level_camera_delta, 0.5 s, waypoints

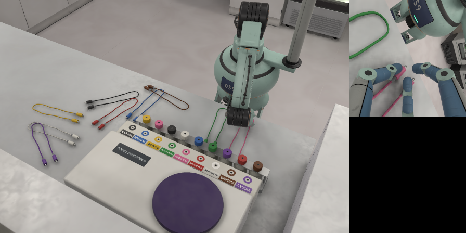R 301 994 1019, 28 67 69, 93 -37 -1, 21, tips 0 -20 146, 15 9 146, -15 9 146. Base. Camera 1027, 1 70 71, 100 -1 0

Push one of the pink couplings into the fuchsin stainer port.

R500507500500500500503t500500501i502502501m498502501 B500500500
